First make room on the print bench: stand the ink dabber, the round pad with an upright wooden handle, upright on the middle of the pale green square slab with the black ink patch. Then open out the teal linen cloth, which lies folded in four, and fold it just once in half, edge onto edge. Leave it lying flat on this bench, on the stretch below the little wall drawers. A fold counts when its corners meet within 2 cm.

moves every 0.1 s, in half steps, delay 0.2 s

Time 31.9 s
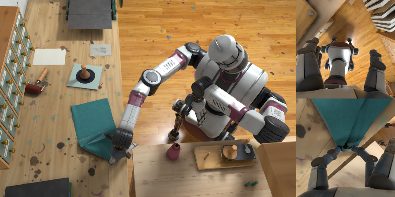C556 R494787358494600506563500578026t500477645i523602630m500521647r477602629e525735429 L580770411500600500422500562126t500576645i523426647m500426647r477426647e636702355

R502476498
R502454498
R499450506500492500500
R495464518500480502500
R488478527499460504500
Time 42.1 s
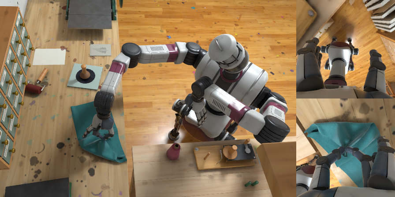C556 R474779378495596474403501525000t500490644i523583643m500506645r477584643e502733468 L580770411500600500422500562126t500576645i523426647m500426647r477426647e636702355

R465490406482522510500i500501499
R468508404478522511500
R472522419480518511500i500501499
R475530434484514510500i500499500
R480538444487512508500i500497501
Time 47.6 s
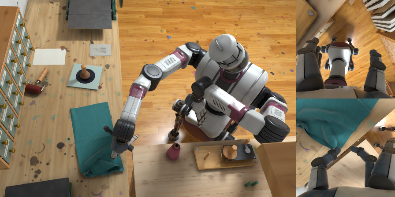C556 R495773360493600505556500583024t500478645i523601631m500520646r477601630e525728431 L580770411500600500422500562126t500576645i523426647m500426647r477426647e636702355

R507512483504478513500
R507514479506474515500
R508514475506470517500
R508516475505468519500
R507516477505470519500
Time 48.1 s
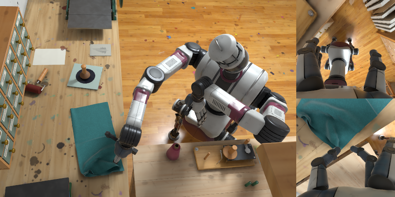C556 R496776356483598507541501591024t500478645i523601631m500520646r477601630e528729429 L580770411500600500422500563126t500576645i523426647m500426647r477426647e636702355

R507514479504472517500
R507512483502478512500
R504508488503486508500
R503504494501492504500
hold
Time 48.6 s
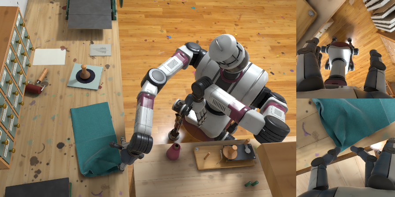C556 R498780351468595504517502598024t500478645i523601631m500520646r477601630e530729427 L580770411500600500422500562126t500576645i523426647m500426647r477426647e636702355

hold
hold
R485518506t500503500i500502498m500497500
R468534513t500504499i500501499m500493498r500501499
R465542515t500502500i500502498m500497500
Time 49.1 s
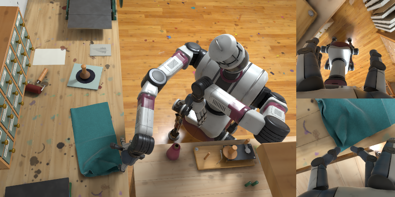C556 R498780350466594504515502599024t500478645i523601631m500520646r477601630e530729427 L580770411500600500422500563126t500576645i523426647m500426647r477426647e636702355

R476538511502500500500t500505499i500501499m500492498
R489534504t500512496i500499501m500482493r500498502
R496530501t500502500i500502498m500496499r500502498
R500520500t500497502i500504497m500508503
hold
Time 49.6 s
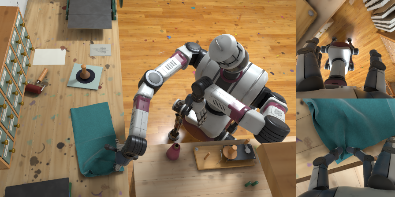C556 R492790353466594505515501599002t500486643i523599632m500506642r477600632e527734428 L580770411500600500422500563126t500576645i523426647m500426647r477426647e636702355

R500500502r500503497
hold
Rt500499500
Rt500499500r500504497
hold
R500502500r500502498
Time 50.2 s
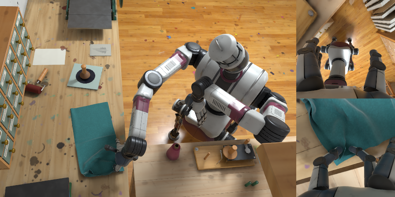C556 R492792353466594504515501599016t500482645i523603629m500516646r477600632e526735429 L580770411500600500422500563126t500576645i523426647m500426647r477426647e636702355

Rt500498500m500502500
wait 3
Rm500502501
Rt500502501m500498501
Rt500504501m500496501
Rm500495500
Rt500505500m500494500
Rt500506500m500494500
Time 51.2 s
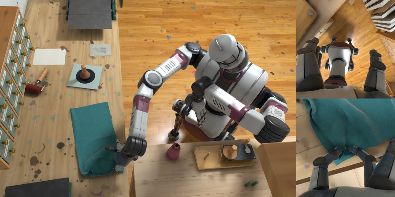C556 R492791353466594504515501599015t500482645i523603629m500515647r477603629e526735429 L580770411500600500422500562126t500576645i523426647m500426647r477426647e636702355

R500504500t500506500m500495500
Rt500506500m500494500
Rt500507499m500494499
Rt500507499m500494499
Rt500507499m500494499
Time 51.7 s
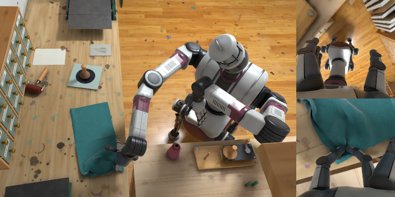C556 R492791353466594504515501599002t500488646i523603629m500508647r477603629e526735429 L580770411500600500422500563126t500576645i523426647m500426647r477426647e636702355

Rt500506498i500499501m500492497
Rt500515493i500495504m500479489r500495504
Rt500523487i500494505m500467479r500494505
Rt500526485i500494505m500464476r500494505
Ri500494505r500494505
Ri500494505r500494505
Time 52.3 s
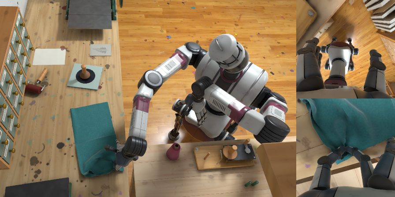C556 R492791353466594504515501599000t500490646i523598633m500506647r477598633e526735429 L580770411500600500422500563126t500576645i523426647m500426647r477426647e636702355

Ri500493505r500493505
Ri500493504r500493504
Ri500495503r500495503
R498504502i500494503r500494503
Ri500493504r500493504
hold
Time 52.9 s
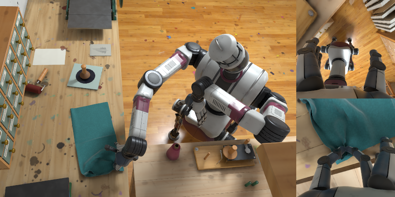C556 R492791353466594504515501599000t500490646i523588640m500506647r477588640e526735429 L580770411500600500422500563126t500576645i523426647m500426647r477426647e636702355

Ri500495503r500494503
Rr500496502
hold
R498500500r500496502
R492484503
R485464506i500500499
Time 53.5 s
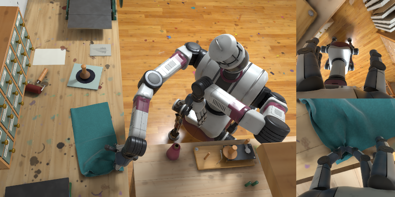C556 R492791353466594505515501599000t500490646i523580645m500506647r477583643e526735429 L580770411500600500422500562126t500576645i523426647m500426647r477426647e636702355

R482452510t500523487m500467479r500497501
R486458510t500517492i500499500m500475487r500497501
R491476505t500514494i500497501m500481491
Ri500498501
hold
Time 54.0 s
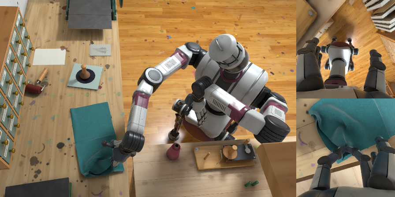C556 R489783355466594504515501599000t500490646i523579644m500506647r477577645e526731430 L580770411500600500422500562126t500576645i523426647m500426647r477426647e636702355

Rr500501500
R502504498
R511518492
R520534485
R525540481
